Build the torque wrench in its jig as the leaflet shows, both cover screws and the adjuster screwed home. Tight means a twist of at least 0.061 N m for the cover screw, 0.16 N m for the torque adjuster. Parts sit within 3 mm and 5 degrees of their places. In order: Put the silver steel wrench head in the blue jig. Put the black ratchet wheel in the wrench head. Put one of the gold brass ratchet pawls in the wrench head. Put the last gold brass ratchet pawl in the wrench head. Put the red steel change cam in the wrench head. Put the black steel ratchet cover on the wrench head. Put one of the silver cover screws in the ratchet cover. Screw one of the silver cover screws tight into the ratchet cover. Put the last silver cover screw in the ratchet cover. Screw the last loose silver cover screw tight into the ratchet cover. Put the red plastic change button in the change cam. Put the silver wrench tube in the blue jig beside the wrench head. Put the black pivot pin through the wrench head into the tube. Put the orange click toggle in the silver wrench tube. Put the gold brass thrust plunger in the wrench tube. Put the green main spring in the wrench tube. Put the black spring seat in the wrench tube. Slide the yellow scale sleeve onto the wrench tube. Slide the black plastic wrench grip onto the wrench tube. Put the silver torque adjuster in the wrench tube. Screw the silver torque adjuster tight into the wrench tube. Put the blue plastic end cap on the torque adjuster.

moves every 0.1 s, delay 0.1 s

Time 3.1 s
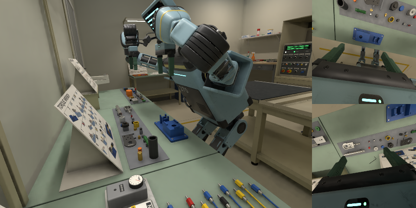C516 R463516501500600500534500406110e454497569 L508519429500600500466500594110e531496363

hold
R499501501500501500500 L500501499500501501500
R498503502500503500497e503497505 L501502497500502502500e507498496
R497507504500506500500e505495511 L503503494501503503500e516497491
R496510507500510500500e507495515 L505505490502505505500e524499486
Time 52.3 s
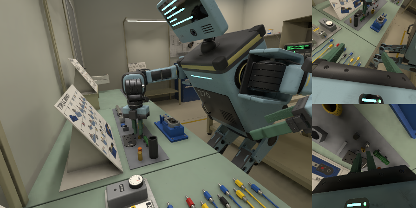C516 R473584419500600500596500472016e471530496 L561544341443558558572500570110e660531340

R499502500
R499502500
R500501500
hold
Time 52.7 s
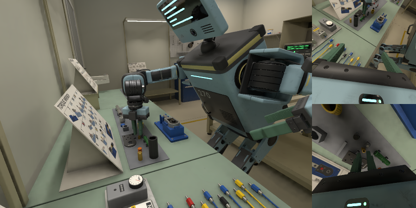C516 R473585419500600500596500472016e471530496 L561544341443558558572500570110e660531340

hold
hold
R500502500
R500503499
R500504499
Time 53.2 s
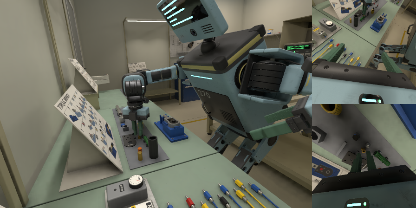C516 R473585419500600500596500472016e471530496 L561544341443558558572500570110e660531340

R500505500501500501500
R500506500
R501506500
R501505500
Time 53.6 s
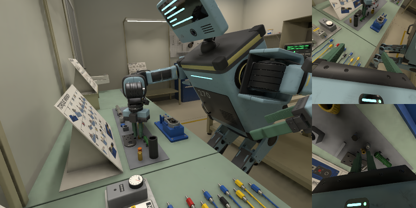C516 R473587418499600500596501472016e471531495 L561544341443558558572500570110e660531340

R500503500
R500502500
hold
hold
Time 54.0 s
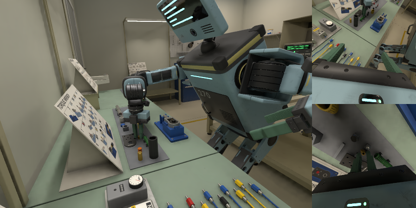C516 R474589418499600500596501472016e471532495 L561544341443558558572500570110e660531340

R500500500500500500484
hold
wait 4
R500499500
R500497500
